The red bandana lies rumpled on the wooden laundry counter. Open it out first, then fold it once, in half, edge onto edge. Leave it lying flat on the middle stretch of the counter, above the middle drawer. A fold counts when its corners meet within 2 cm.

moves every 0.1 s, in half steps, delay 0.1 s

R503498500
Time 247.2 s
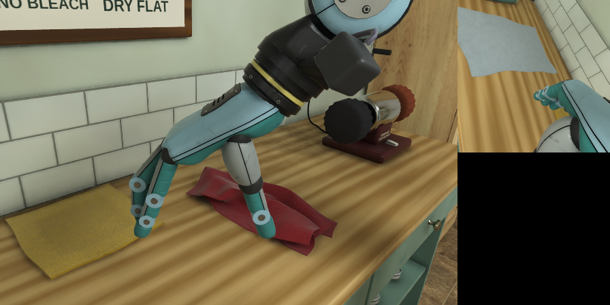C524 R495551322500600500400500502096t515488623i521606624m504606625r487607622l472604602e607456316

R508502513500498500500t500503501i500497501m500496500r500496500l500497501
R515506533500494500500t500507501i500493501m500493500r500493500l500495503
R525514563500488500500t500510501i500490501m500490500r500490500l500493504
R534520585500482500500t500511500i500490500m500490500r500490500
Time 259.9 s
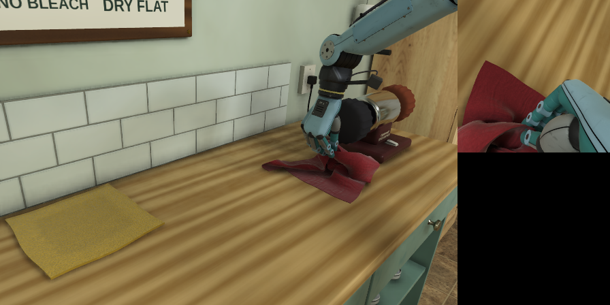C524 R565585452537589527428546448000t515538625i521551626m504549626r488547621l472549609e606483382

R484532481496500505500
hold
hold
hold
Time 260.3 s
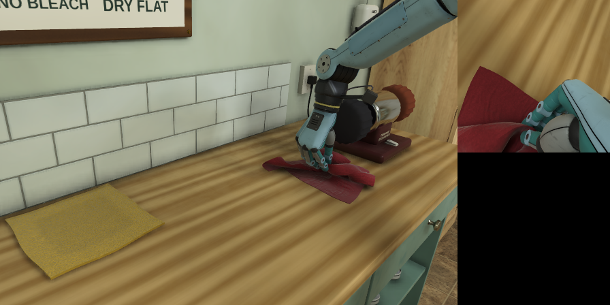C524 R562591449535590525427543447000t515538625i521551626m504549626r488547621l472549609e605485384

hold
hold
hold
R501498498
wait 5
Rt502518493i499490496m500498498r499504501l499504501
Rt501502497i500506500m499510500r499514501l498510501
Rt500489499i500515500m500518500r500517501l500520501
Rt499484500i499516500r500519501
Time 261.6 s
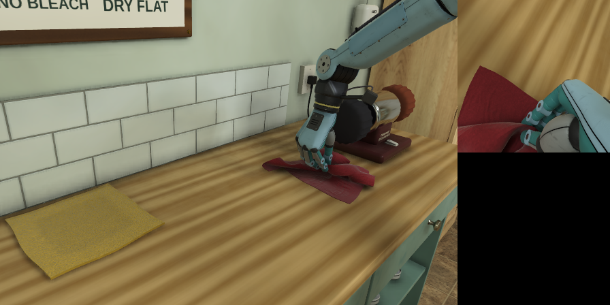C524 R562591449535590525427543447001t516539624i522555626m504555626r487556622l471556610e605485384

Rt499485501i499514499m500512499r501511499
Rt500493500i500506499l501506499
Rt500498500m500503500r500502499
Rr500501500
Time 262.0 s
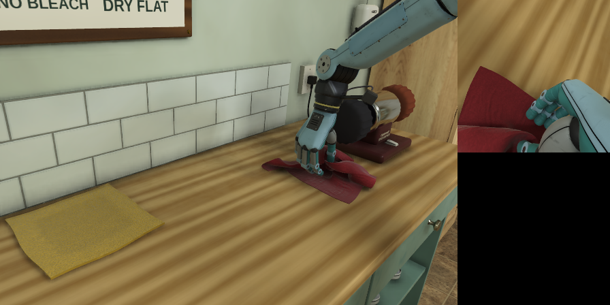C524 R562591449535590525427543447032t515523624i521570625m504570625r488570621l472571610e605485384

hold
hold
R503476492495500506500
R508454486492500514500
R515438473486500522500
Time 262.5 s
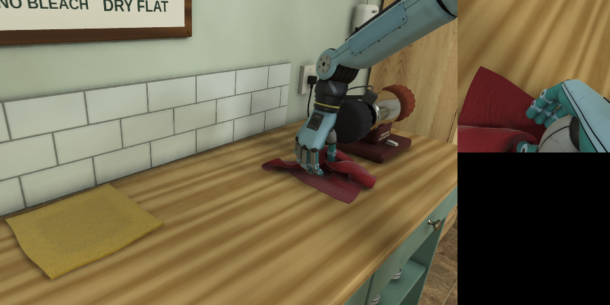C524 R562590448533591524426541447032t515523624i521570625m504570626r487570621l472573609e607484383

R524442461481500529500
R532462449476500532500e576486489
R536484445475500534500
R537502443475500534500
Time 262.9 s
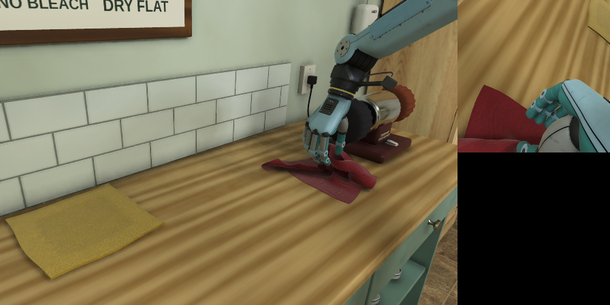C524 R566582442518597513421522443032t515523624i521570625m504570626r487570621l472573609e619480380

R535516446475500534500e559506504
R530540455481500526500e536510512
R525562463488500516500e520518520
R515568476
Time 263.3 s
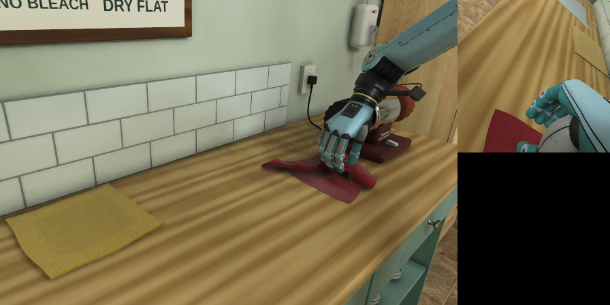C524 R570584433501600501419502442032t515523624i521570625m504570626r487570621l472573609e626481381

R511558486
R505536494
R502516497
hold
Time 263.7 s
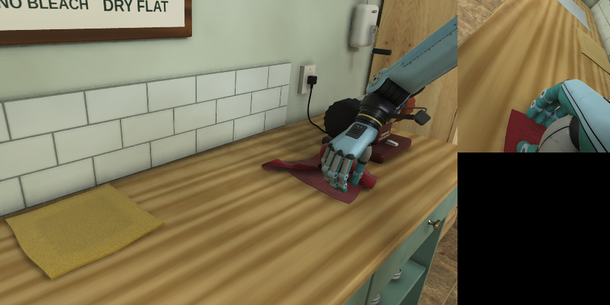C524 R572595430499600499419498442032t515523624i521570625m504570626r487570621l472573609e628485385

hold
hold
R504500501
R510504507
R511508508
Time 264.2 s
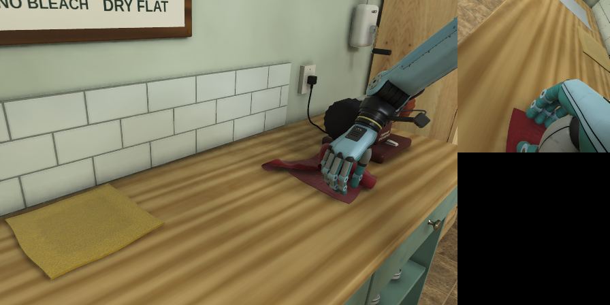C524 R572596431499600499419498442032t515523624i521570625m504570626r487570621l472573609e628485385

R508506506
hold
hold
R501500498
hold
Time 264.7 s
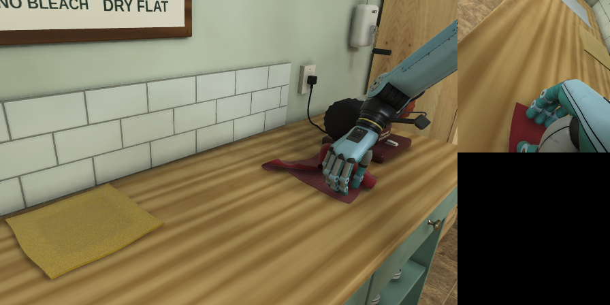C524 R573597432499600499419498442032t515523624i521570625m504570626r487570621l472573609e628486386

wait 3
R502500497
hold
R501502498
hold
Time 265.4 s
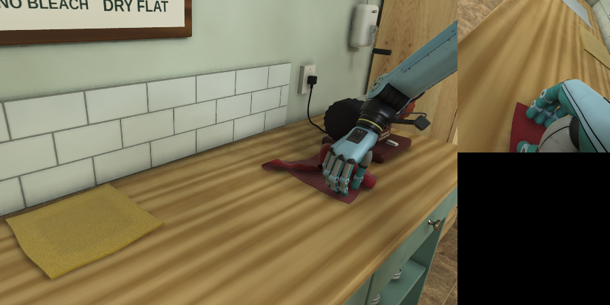C524 R573598432499600499419498442032t515523624i521570625m504570626r487570621l472573609e628486386

hold
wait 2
R501500498
hold
hold
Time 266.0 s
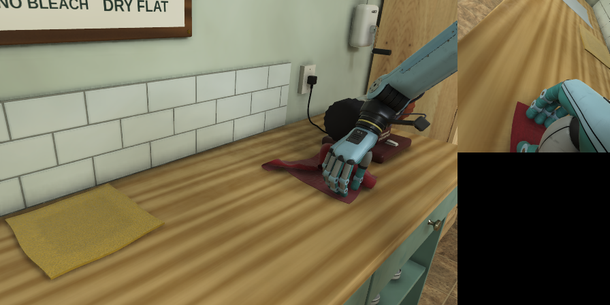C524 R573598432499600499419498442032t515523624i521570625m504570626r487570621l472573609e628487387

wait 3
R502500497
hold
R501502498
hold
Rt501501500
hold
hold
R492500487
R478500469
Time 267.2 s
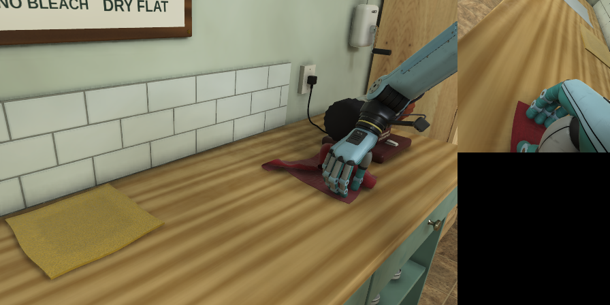C524 R573599432499600499419499442032t515523624i521570625m504570625r487570621l472573609e628487387

R457500444
R438500422
R425500407
R419500398
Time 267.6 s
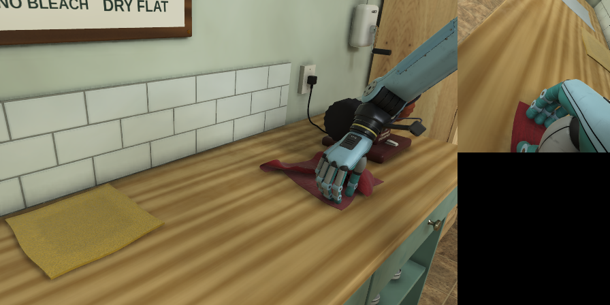C524 R566599423499600499419499442032t515523624i521570625m504570625r487570621l472573609e626484384

R416500395
R415500393
R414500394
R417500394t501502501
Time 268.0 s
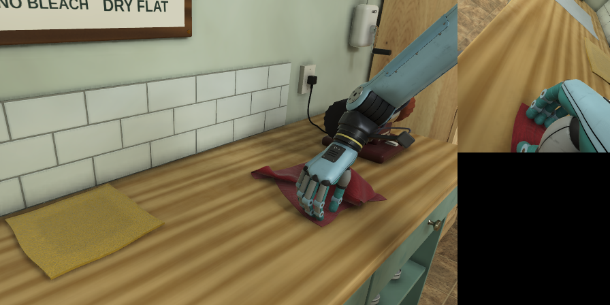C524 R550599403499600499419499442032t515523624i521570625m504570625r487570621l472573609e618478378

R417500397
R417500394t501503500
R417500397
R420500399t501504499
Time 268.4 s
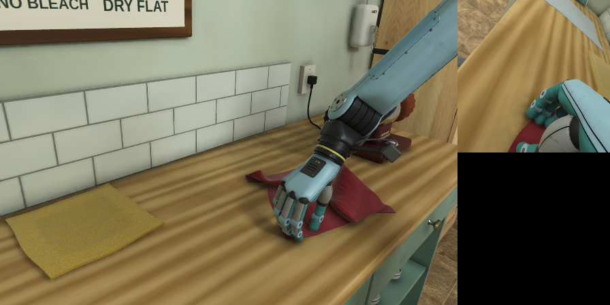C524 R536598386499600499419499441032t515523625i521570625m504570625r487570621l472573609e611476374

R429500411
R443500428
R462500450
R480500473
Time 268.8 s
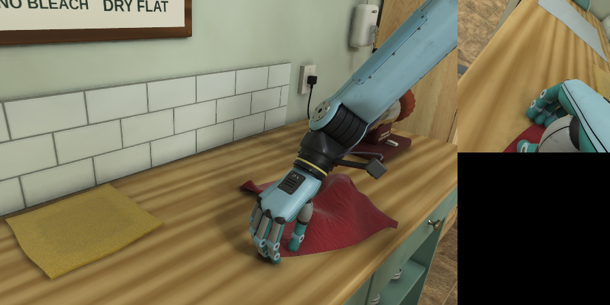C524 R526599374499600499419499441030t515525624i521570625m504570625r487570621l472573609e606475372

hold
hold
hold
Rt500501500
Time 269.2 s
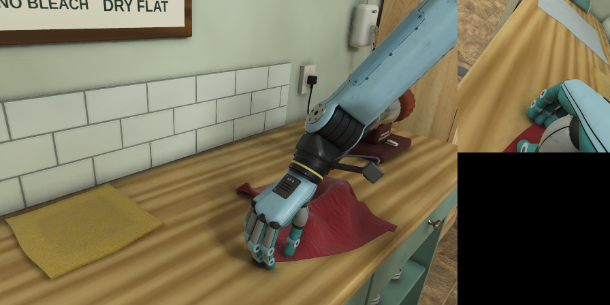C524 R524599372499600499419499442031t515525624i521570625m504570625r487570621l472573609e604475372

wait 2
Rt501500500
R496500495
R479500482
R455500464
R427500444t500501500
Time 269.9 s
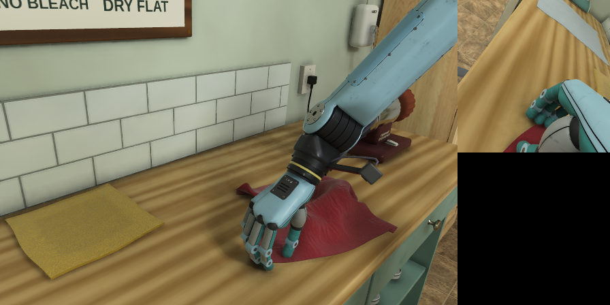C524 R522598370499600499419499442032t515523625i521570625m504570625r487570621l472573609e604476372

R411500429
R401500422
R404500424t500502499
R420500436
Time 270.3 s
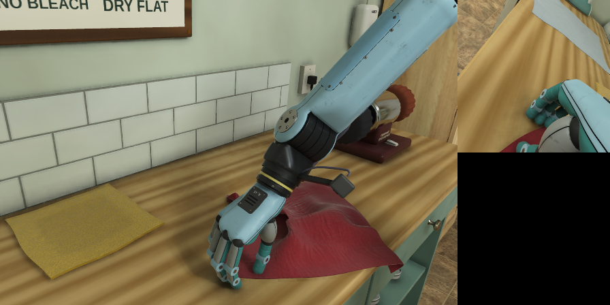C524 R507598358499600499419499441033t515523625i521570625m504570625r487570621l472573609e594477370

R443500453
R467498473t500502500
hold
hold
